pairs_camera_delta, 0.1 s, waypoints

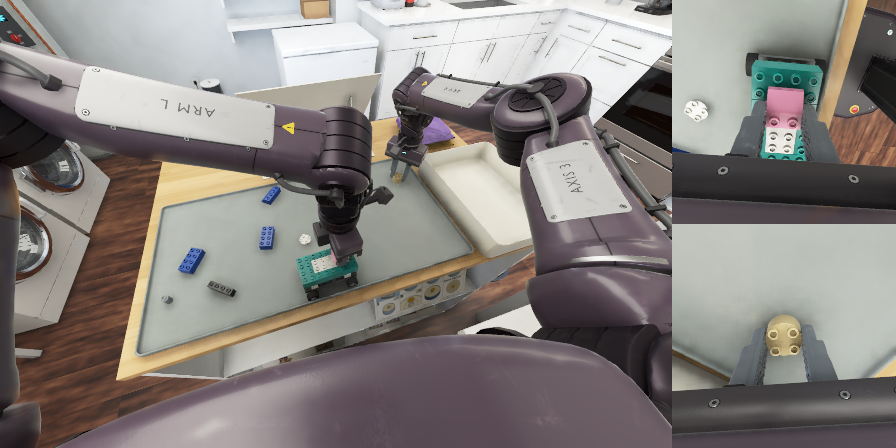R 209 -162 747, 0 59 81, -84 -44 31, 30. L 6 63 486, 0 58 81, 34 76 -55, 30. Base. Head -12 54. Camera 540, 0 -58 -81

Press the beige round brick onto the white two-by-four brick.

R: position x=+0 y=+0 z=+1 rotation rx=+0.2 ry=+0.1 rz=+0.0 grip=-29 | L: position x=+0 y=+2 z=+3 rotation rx=+0.1 ry=+0.0 rz=-0.2 grip=-30 | base forward=+0 left=+0 turn_left=+0.0 | head pan=-0.7 tilt=+0.0
